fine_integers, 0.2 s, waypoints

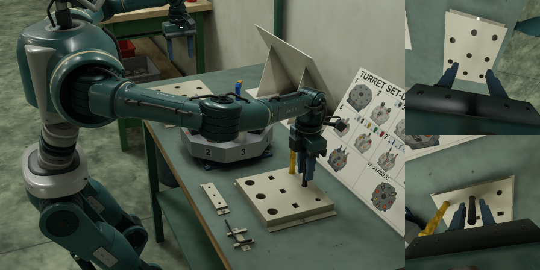R 559 -332 71, 0 0 -100, 0 -100 0, 30. L 425 320 212, 0 0 -100, -100 1 0, 61. Base. Camera -49 -1308 798, 28 84 -47, 94 -34 -4
55926,-33249,7101,-31415,72,-13,3002,42497,31969,21215,22082,-22334,12,6068,0,0,0

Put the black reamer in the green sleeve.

55971,-33115,7101,-31416,214,-5,602,42526,31950,21236,22097,-22343,17,6068,-56,-35,-1
